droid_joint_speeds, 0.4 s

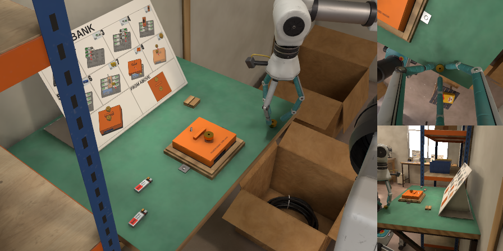R joints 114 96 -105 125 -90 94 -56, 334 -391 887, 0 0 -100, -9 -100 0, 36, tips 0 -25 199, 21 12 199, -21 12 199. Torso joints 279. Camera 94 429 1582, 40 -63 -66, -85 -53 -1

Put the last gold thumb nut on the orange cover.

[-0.04, -0.01, -0.03, -0.01, -0.03, -0.06, 0.00, 0.79, 0.000, 0.000, 0.000, 0.000, 0.000, 0.000, 0.000, 0.000, 0.000, 0.000]
